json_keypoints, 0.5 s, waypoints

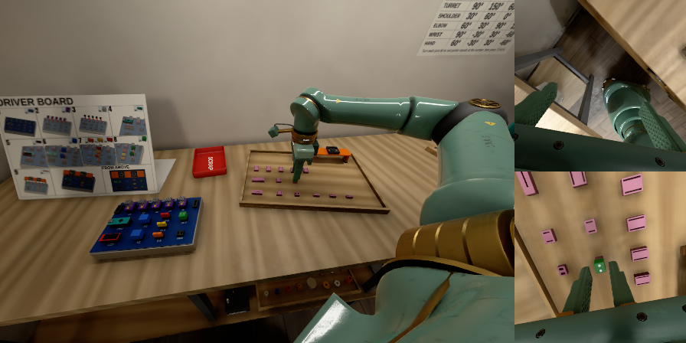R 441 -413 53, 0 0 -100, 75 -66 0, 24. L 451 359 237, 0 0 -100, 0 -100 0, 110. Base. Head -38 40. Camera 181 -52 413, 61 -47 -64, -61 -79 0
{"right": {"points": [440.2, -413.0, 173.4, 424.2, -398.5, 53.3, 457.2, -427.5, 53.4]}, "left": {"points": [451.5, 359.1, 356.7, 451.5, 294.1, 236.7, 451.4, 424.1, 236.7]}, "base": [0.0, 0.0, 0.000], "head": [-0.657, 0.696]}

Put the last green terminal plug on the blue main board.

{"right": {"points": [440.9, -413.6, 154.6, 423.9, -399.3, 34.7, 457.2, -428.1, 34.6]}, "left": {"points": [451.5, 359.3, 357.2, 451.6, 294.3, 237.2, 451.4, 424.3, 237.1]}, "base": [0.1, 0.1, 0.000], "head": [-0.652, 0.695]}
